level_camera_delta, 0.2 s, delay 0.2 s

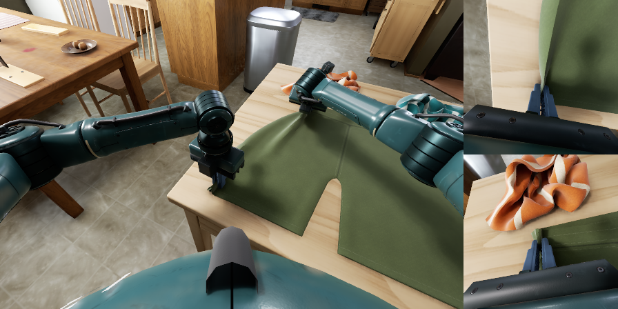R 258 443 618, 31 74 60, 89 1 -46, 7. L -31 447 315, 0 100 0, 85 0 -52, 4. Base. Head 0 48. Camera 1262, 0 74 67, 100 0 0

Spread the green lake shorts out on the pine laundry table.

R505505500499501500501 L502502499499500500497 B500500500 E500500
